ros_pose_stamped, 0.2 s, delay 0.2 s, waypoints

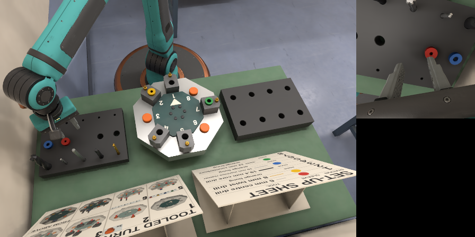R 576 -286 95, 0 1 -100, 60 -80 0, 41. Camera 905 34 777, -47 4 -88, 3 100 3
pose: {position: {x: 0.5756, y: -0.2855, z: 0.0950}, orientation: {x: -0.950, y: -0.313, z: -0.002, w: 0.003}}
gripper: {position: 0.0409}

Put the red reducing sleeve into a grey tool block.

pose: {position: {x: 0.5910, y: -0.3152, z: 0.0694}, orientation: {x: -0.951, y: -0.310, z: -0.001, w: -0.001}}
